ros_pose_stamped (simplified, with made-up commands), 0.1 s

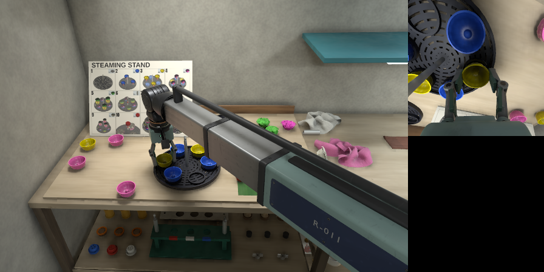R 728 -395 851, 0 0 -100, 74 67 0, 52. Base. Camera 272 268 1456, 35 -76 -55, -91 -40 -3
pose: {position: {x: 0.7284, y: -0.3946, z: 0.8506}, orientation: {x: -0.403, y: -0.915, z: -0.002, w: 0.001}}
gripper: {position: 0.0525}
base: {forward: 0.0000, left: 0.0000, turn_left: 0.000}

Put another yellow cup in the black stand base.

pose: {position: {x: 0.7282, y: -0.3941, z: 0.8457}, orientation: {x: -0.403, y: -0.915, z: -0.002, w: 0.000}}
gripper: {position: 0.0493}
base: {forward: 0.0000, left: 0.0001, turn_left: 0.000}
